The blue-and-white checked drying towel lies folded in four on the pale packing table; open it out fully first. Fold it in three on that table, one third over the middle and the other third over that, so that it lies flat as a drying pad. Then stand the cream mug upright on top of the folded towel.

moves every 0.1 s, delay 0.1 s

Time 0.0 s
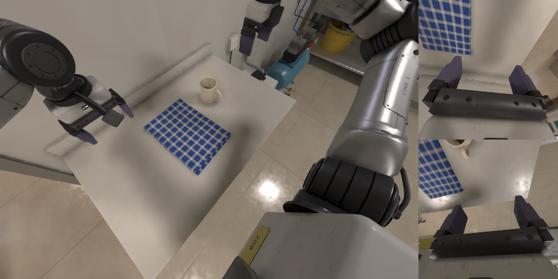C563 R539567368500600500567500574094e610544335 L439577299500600500433500426094e410544224 E452563

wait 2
R499501500
R497502501501501500500
R495503502502501500500
R493504502502501499500e495503504
R492506502503502499500e494505505
R490508502503503500500e494506505
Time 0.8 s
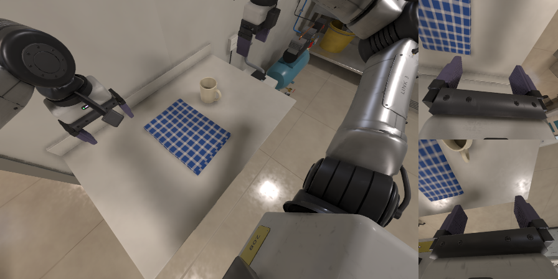C563 R536569369501600503568497573094e608545337 L439577299500600500433500426094e410544224 E452563

R489508502504502500500e493505505
R487510503504502500500e493505505
R485511503504503500500e491506506
R484512503505503501500e490508507
R484513503505503501500e490509507
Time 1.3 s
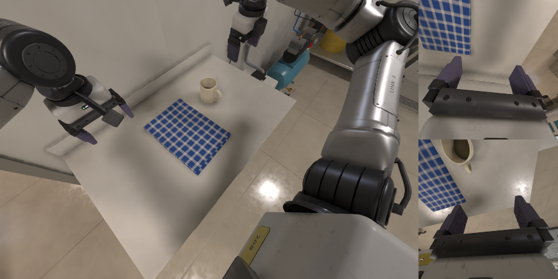C563 R529574371502599510572492569094e603548340 L439577299500600500433500426094e410544224 E452563

R484514502505504502500e492510506
R483515502505504503500e491511506
R483516501504504503500e489514507
R483517501504504503500e489515507
R484517501504504504500e493514505
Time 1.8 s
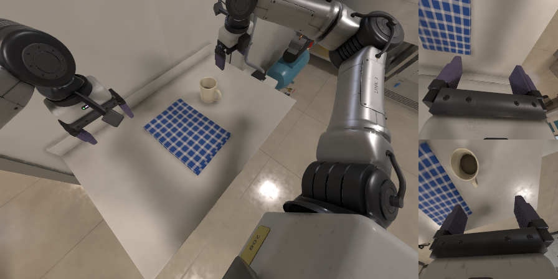C563 R520582372499598519577489562094e598555344 L439577299500600500433500426094e410544224 E452563

R485516500503504505500e492516505
R486516500503504505500e494516504
R487516500503504505500e495515503
R488515500503504505500e495517503
R489514499502504504500e495517503
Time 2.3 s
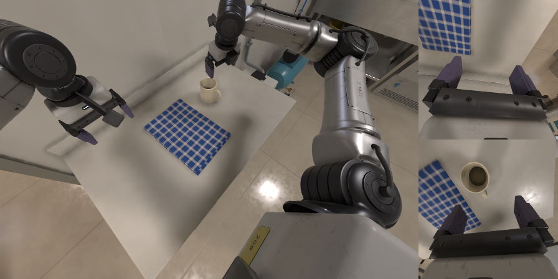C563 R512591372492596526583492555094e594563346 L439577299500600500433500426094e410544224 E452563

R491513499502504504500e497514502
R493512500501504504500e499513501
R494511500501503504500e499513500 Le500502500
R495509500501503504500e500511500 Le499501500
R496507500501503503500e499507500
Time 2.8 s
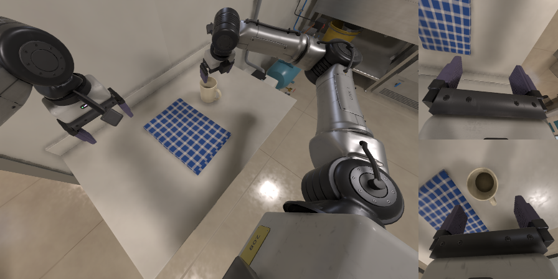C563 R507597372487595529587497549094e593570346 L439576299500600500433500426094e410544224 E452563

R497506500501502502500e499506500
R498504500500501502500e499506500
R499503500e502505499
hold
hold
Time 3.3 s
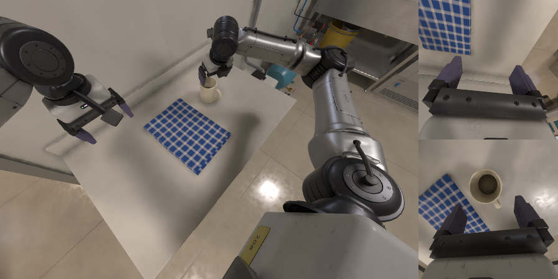C563 R506600372484594530588500547094e593573346 L439577299500600500433500426094e410544224 E452563

hold
hold
R496509505501501500500
R492520511
R491525512
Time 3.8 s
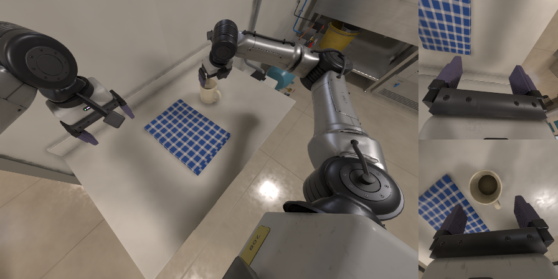C563 R505604373484594531589500546094e591575347 L439578299500600500433500426094e410545224 E452563

R492525511
R494524509
R496522506
R498521505
R498519504
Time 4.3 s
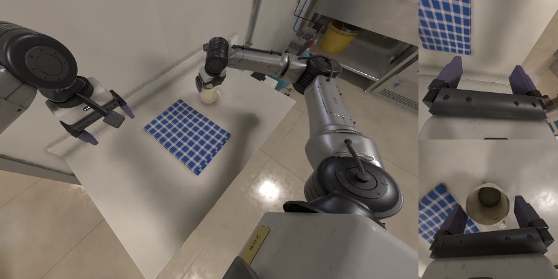C563 R502617378484594531589500546094e589580347 L439578299500600500433500426094e410545224 E452563

R499511502
hold
R500500500
R500500500500500500466
hold
hold
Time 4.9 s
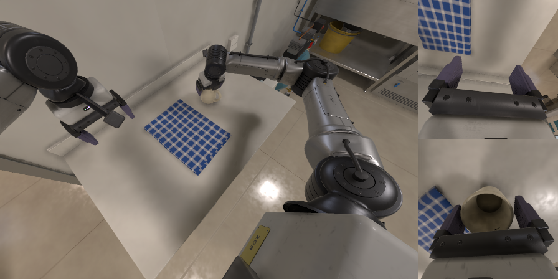C563 R501621379484594531589500546094e588581347 L439578299500600500433500426094e410545224 E452563

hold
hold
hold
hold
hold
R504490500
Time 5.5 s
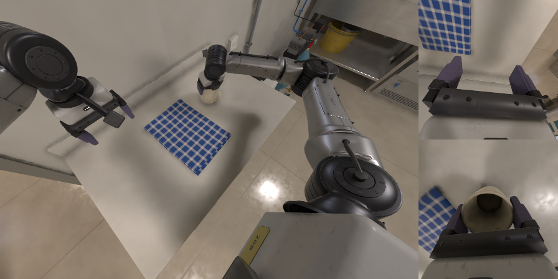C563 R501621379484594531589500546078e588581347 L439578299500600500433500426094e410545224 E452563

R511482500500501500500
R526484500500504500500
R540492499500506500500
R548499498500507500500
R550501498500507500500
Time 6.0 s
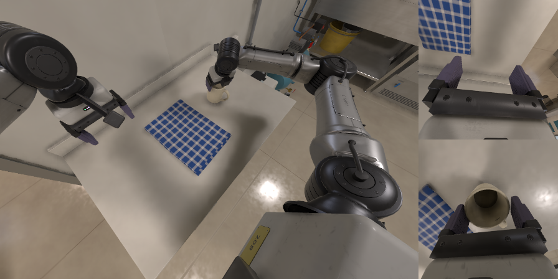C563 R514615379486594532592500540083e598577344 L439578299500600500433500426094e410545224 E452563

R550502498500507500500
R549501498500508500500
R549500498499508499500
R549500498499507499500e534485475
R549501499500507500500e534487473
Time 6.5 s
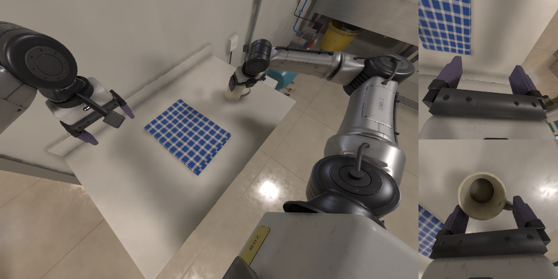C563 R544615377491594533597500526090e623567330 L439577299500600500433500426094e410545224 E452563

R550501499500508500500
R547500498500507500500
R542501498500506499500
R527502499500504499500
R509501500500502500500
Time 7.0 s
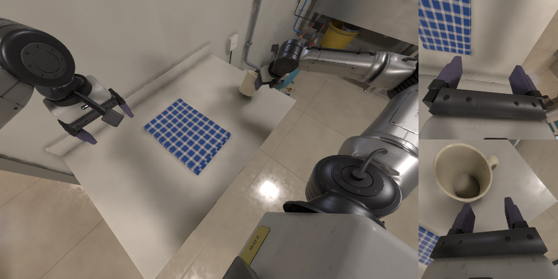C563 R567615376495594534599500514060e636559316 L439577299500600500433500426094e410544224 E452563

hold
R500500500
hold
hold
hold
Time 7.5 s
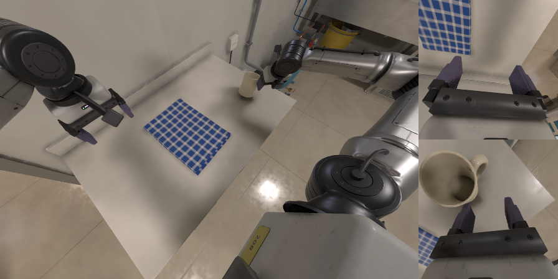C563 R567615376495594534599500514060e636559315 L439577299500600500433500426094e410544224 E452563

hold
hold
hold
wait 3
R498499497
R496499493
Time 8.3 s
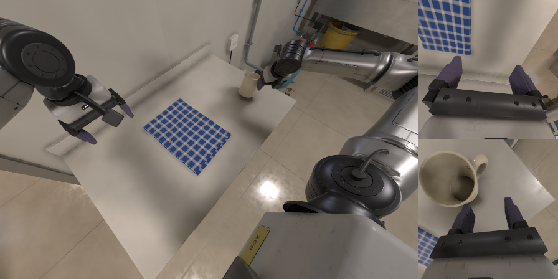C563 R566615376495594534599500514060e636559315 L439577299500600500433500426094e410544224 E452563

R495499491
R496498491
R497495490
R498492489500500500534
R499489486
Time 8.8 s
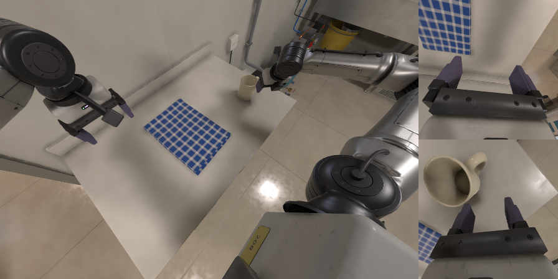C563 R565613370495594535599500514060e637558314 L439577299500600500433500426094e410544224 E452563

R500485484499499500500
R500478484496495499500
R499472485493492499500
R498472487493491499500
R498477490494492499500
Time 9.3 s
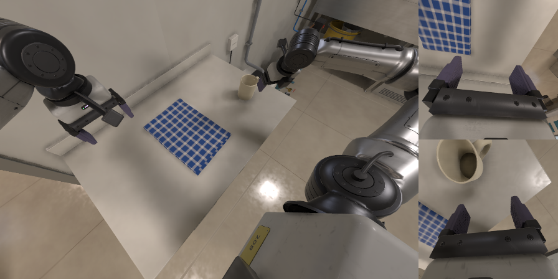C563 R564600362493596527597500524090e639556311 L439577299500600500433500426094e410544224 E452563

R499488494496496499500
hold
R499500500
hold
R500500500
